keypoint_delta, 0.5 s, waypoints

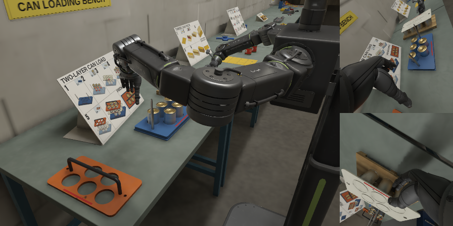R 184 492 1357, -70 1 -71, 0 100 1, 27, tips 13 20 104, 20 59 105, 5 59 105, -8 34 56, -18 33 50. L -115 345 745, 0 100 0, 20 0 -98, 81, tips 13 10 103, 18 -89 104, 3 -90 105, -11 -90 102, -24 -88 86. Base. Camera 587, 0 49 87, 100 1 0

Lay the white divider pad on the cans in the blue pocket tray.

R481502481498511502498489502t501511498i499495499m500495499r500500498l500499500 L500500499 B500500500
